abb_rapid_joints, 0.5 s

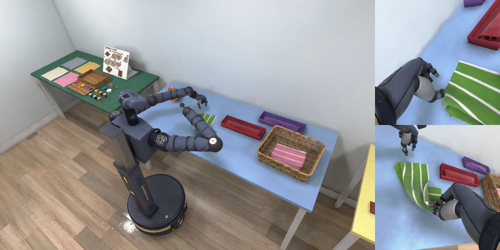R joints 118 72 -98 141 79 -86 93, 400 -238 162, -5 20 -98, 93 -36 -12, 0, tips 14 39 125, 16 53 126, 7 44 67, -10 42 60, -21 41 54. L joints 82 -3 -72 55 55 -68 35, 671 -119 95, -2 -4 -100, -92 39 0, 22, tips 15 -21 124, 15 -73 125, 6 -43 74, -10 -40 66, -22 -40 59. Torso joints 578. Base. Camera -575 -1003 1336, 55 48 -69, 58 -81 -10
T_ROB_R: MoveAbsJ [117.5,72.2,-98.5,140.7,78.6,-86.3,93.1], vmax, fine, tool0;
T_ROB_R: g_MoveTo 0.0;
T_ROB_R: Set_thumb [14.1,38.7,124.9];
T_ROB_R: Set_index [16.3,52.8,126.0];
T_ROB_R: Set_middle [6.5,43.6,67.0];
T_ROB_R: Set_ring [-10.1,41.7,59.5];
T_ROB_R: Set_little [-21.3,40.7,53.8];
T_ROB_L: MoveAbsJ [82.1,-3.5,-71.5,54.8,54.5,-68.1,35.0], vmax, fine, tool0;
T_ROB_L: g_MoveTo 21.6;
T_ROB_L: Set_thumb [14.6,-21.5,124.2];
T_ROB_L: Set_index [15.2,-72.8,125.3];
T_ROB_L: Set_middle [6.4,-43.4,74.4];
T_ROB_L: Set_ring [-9.6,-40.2,66.3];
T_ROB_L: Set_little [-21.7,-39.5,59.0];
Set_torso [577.6];
Set_base [0.0,0.0,0.0];

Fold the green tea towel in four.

T_ROB_R: MoveAbsJ [118.3,73.1,-97.7,140.3,81.3,-86.6,92.0], vmax, fine, tool0;
T_ROB_R: Set_thumb [15.8,46.9,122.9];
T_ROB_R: Set_index [17.3,45.3,123.9];
T_ROB_R: Set_middle [6.5,43.9,66.4];
T_ROB_R: Set_ring [-10.3,41.8,59.3];
T_ROB_R: Set_little [-21.4,40.8,53.2];
T_ROB_L: MoveAbsJ [84.0,-6.2,-76.6,50.6,60.0,-63.5,33.6], vmax, fine, tool0;
T_ROB_L: g_MoveTo 21.8;
T_ROB_L: Set_thumb [14.7,-21.6,124.2];
T_ROB_L: Set_index [14.3,-72.5,125.2];
T_ROB_L: Set_middle [6.4,-43.4,74.5];
T_ROB_L: Set_ring [-9.6,-40.2,66.4];
T_ROB_L: Set_little [-21.6,-39.5,59.1];
